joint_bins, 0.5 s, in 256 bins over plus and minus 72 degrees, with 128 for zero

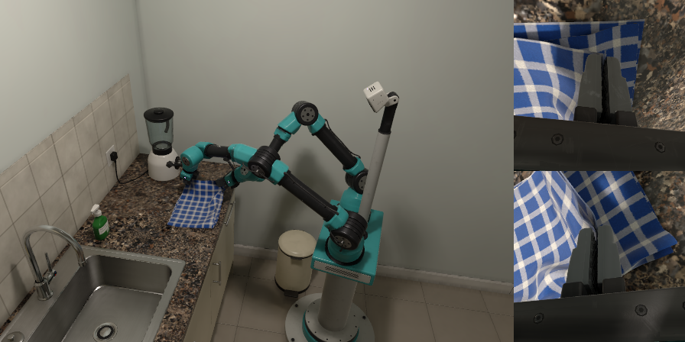R joints -28 46 112 -126 43 143, 681 90 999, 82 1 -57, -7 -99 -12, 3. L joints -12 56 58 -13 52 19, 841 130 989, 28 -21 -94, 2 -97 22, 3. Camera 13 1561 2135, 26 -80 -55, -94 -34 5

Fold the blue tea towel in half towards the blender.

131 130 128 125 129 131 0 127 133 125 124 128 134 0
